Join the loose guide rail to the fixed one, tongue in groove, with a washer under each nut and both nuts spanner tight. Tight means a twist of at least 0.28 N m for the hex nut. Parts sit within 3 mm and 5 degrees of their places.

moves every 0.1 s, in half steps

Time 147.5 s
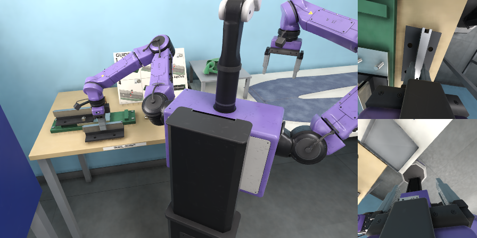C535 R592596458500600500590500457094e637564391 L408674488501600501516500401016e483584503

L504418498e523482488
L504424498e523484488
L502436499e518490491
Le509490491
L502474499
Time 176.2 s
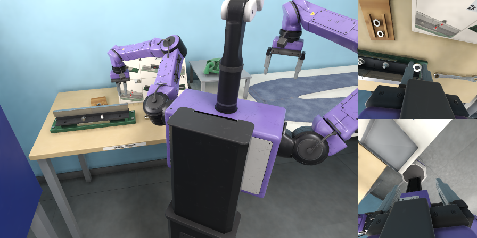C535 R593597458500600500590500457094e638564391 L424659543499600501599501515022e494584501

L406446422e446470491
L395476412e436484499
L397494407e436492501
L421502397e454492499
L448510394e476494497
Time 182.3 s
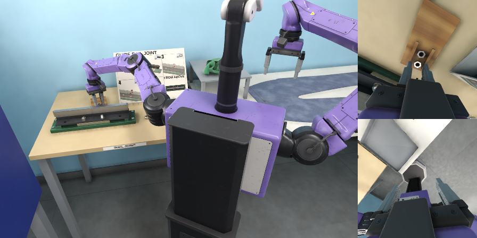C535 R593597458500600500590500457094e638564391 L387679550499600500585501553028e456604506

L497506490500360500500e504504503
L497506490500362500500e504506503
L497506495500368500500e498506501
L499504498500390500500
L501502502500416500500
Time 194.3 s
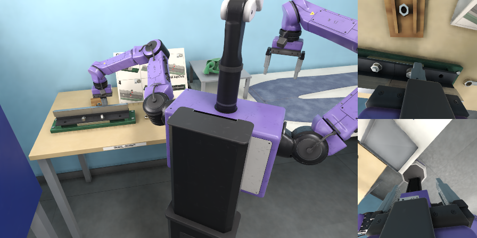C535 R593597458500600500590500457094e638564391 L402675530499600500599501515000e476590506

L516498501
L503498510e502508504
L482500518e483516506
L457500513
L440500501
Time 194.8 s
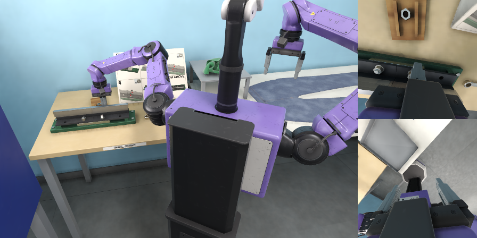C535 R593597458500600500590500457094e638564391 L399674532500600500599500515000e474591506

L443500484
L458500474
L477500478
hold
hold
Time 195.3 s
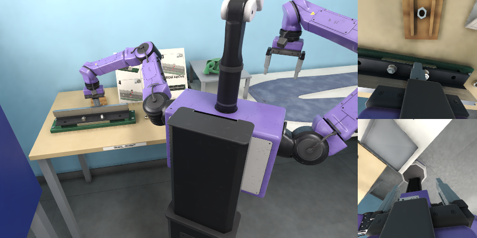C535 R593597458500600500590500457094e638564391 L392674529500600500599500515000e467592505

hold
hold
L510498497
L517498494
L520498499
L513498504
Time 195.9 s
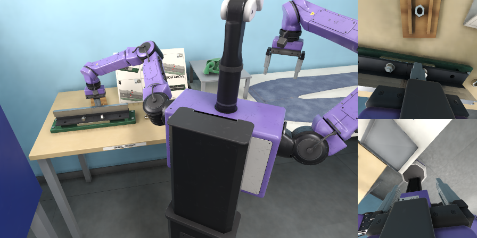C535 R593597458500600500590500457094e638564391 L394674528499600500599501516000e469591505

L512498510
L516498510
L530498510e524502503
L541498506
L541498502
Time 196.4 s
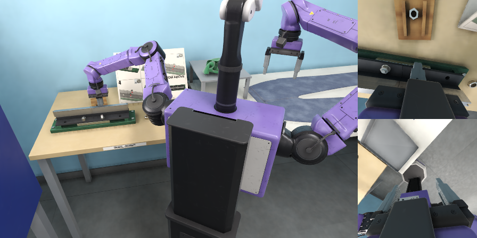C535 R593597458500600500590500457094e638564391 L397674531499600500599501515000e473591506

L533500494
L521500489
L513500486
L512498494
L514498502
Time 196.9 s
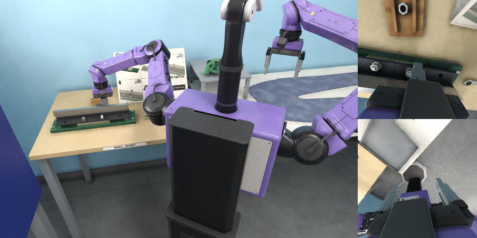C535 R593597458500600500590500457094e638564391 L402674530499600500599501515000e477590506

L501498511
L482500518
L455500509
L440500497
L444498482e457512499
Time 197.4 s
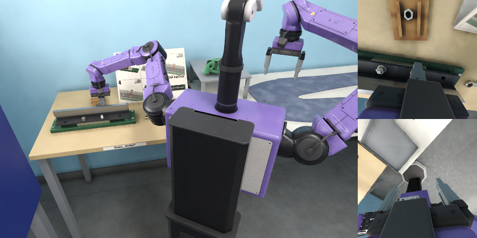C535 R593597458500600500590500457094e638564391 L397674532500600499599500516000e471591506

L460498473
L488498477
L509498487
L515498499
L510498506
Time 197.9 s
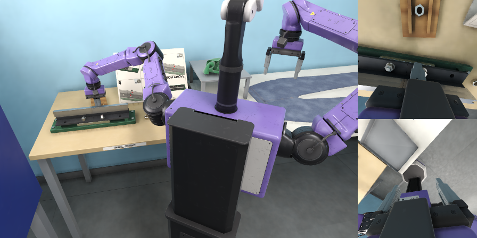C535 R593597458500600500590500457094e638564391 L394674528499600500599501515000e470592506

L510500511
L515500512
L530500511
L542502508
L543502501
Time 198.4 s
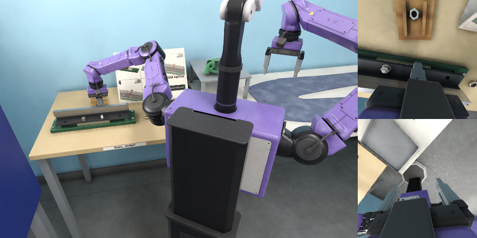C535 R592597458500600500590500457094e638564391 L396674530499600500599501515000e473591506

L532500493
L520500487
L512500485
L513498491
L514498497e515506503
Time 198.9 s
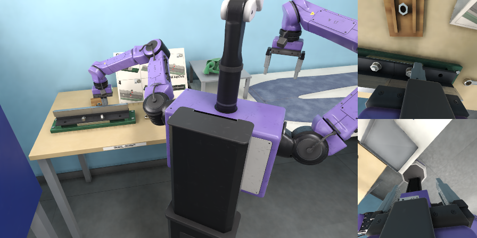C535 R593597458500600500590500457094e638564391 L402674530499600501599501515000e477589505

L500498509e502508504
L483498520e482514505
L459500516
L444500504
L445498485
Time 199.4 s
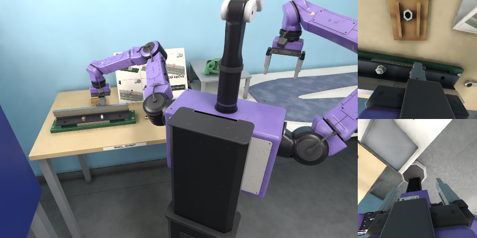C535 R593597458500600500590500457094e637564391 L397674532500600500599500516000e472592506

L460498475
L486498476
L504500482
L511500495
L509500504
